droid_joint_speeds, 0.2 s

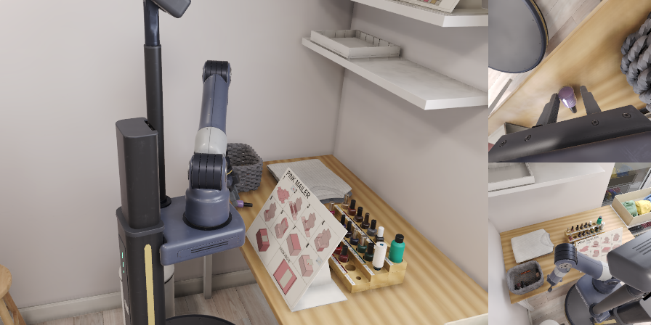R joints -61 55 108 -51 28 142, 297 264 27, 31 -20 -93, 55 83 0, 42. Torso joints 534. Base. Camera -482 -1271 1034, 42 80 -44, 89 -45 4

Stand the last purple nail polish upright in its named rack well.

[-0.02, -0.20, 0.05, 0.21, 0.10, -0.23, 0.62, 0.000, 0.000, 0.000, 0.00]
